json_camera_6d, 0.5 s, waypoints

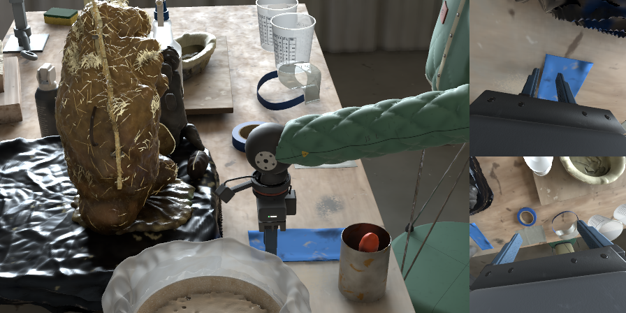R -15 -405 1757, 2 86 52, -5 -52 86, 110. L 65 163 1428, 2 85 53, -3 -52 85, 34. Camera 911, -1 -86 -52
{"right": {"position": [-0.015, -0.405, 1.757], "rotation": [-0.999, 0.038, -0.032, -0.047, -0.516, 0.855], "gripper": 0.110}, "left": {"position": [0.065, 0.163, 1.428], "rotation": [-0.999, 0.029, -0.013, -0.027, -0.525, 0.851], "gripper": 0.034}}

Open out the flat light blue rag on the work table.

{"right": {"position": [-0.014, -0.405, 1.757], "rotation": [-0.999, 0.039, -0.032, -0.047, -0.517, 0.855], "gripper": 0.110}, "left": {"position": [0.065, 0.179, 1.439], "rotation": [-1.000, 0.026, -0.014, -0.026, -0.524, 0.851], "gripper": 0.034}}
